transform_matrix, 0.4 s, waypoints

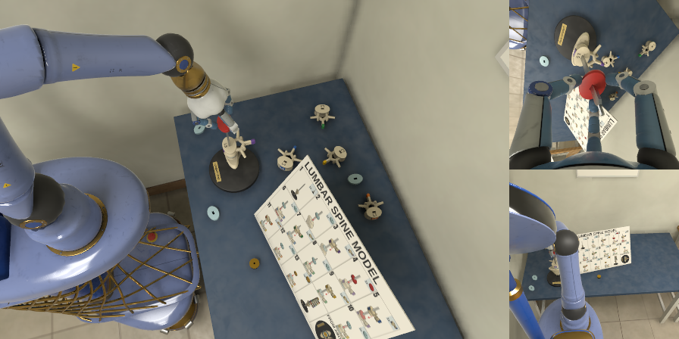R 480 123 291, 27 0 -96, 96 -6 27, 41, tips 0 -29 147, 26 13 146, -24 14 146. Base. Camera 457 -347 1001, 8 41 -91, 97 -25 -3
matrix: 0.055 0.960 0.274 0.480 0.998 -0.056 -0.002 0.123 0.014 0.273 -0.962 0.291; gripper: 0.041; thumb: 0.000 -0.029 0.147; index: 0.026 0.013 0.146; middle: -0.024 0.014 0.146
base: 0.000 0.000 0.000

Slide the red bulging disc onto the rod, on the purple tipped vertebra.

matrix: 0.051 0.885 0.463 0.479 0.999 -0.053 -0.009 0.121 0.017 0.463 -0.886 0.250; gripper: 0.026; thumb: 0.000 -0.020 0.144; index: 0.020 0.009 0.144; middle: -0.022 0.009 0.145
